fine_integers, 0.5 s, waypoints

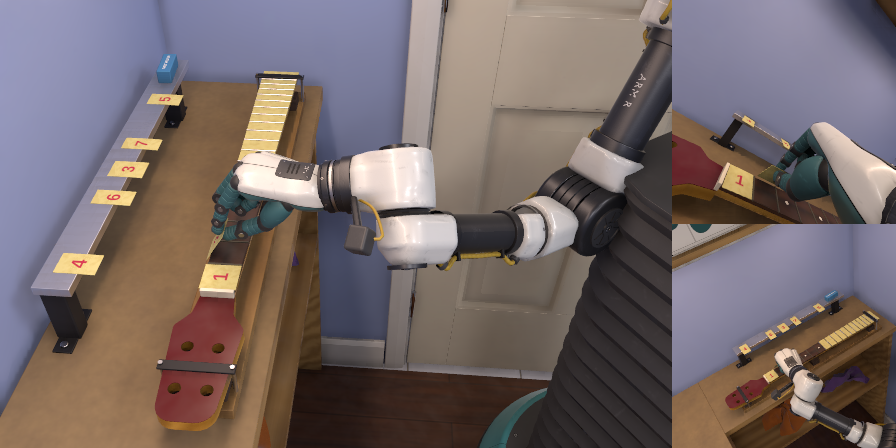R 620 -306 84, 51 -37 -77, 58 -51 63, 0, tips 15 40 124, 17 52 125, 7 44 68, -10 41 61, -22 40 55. Base. Camera 800 279 617, -37 -65 -66, -87 50 0
62032,-30592,8426,22710,10608,4347,0,1528,3994,12372,1655,5219,12513,655,4388,6815,-976,4094,6075,-2164,4005,5471,0,0,0

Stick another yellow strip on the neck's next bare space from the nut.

61464,-30135,7346,24617,11522,3089,0,1592,4301,12258,1702,4886,12415,653,4387,6804,-988,4062,6150,-2117,4008,5499,12,-15,3
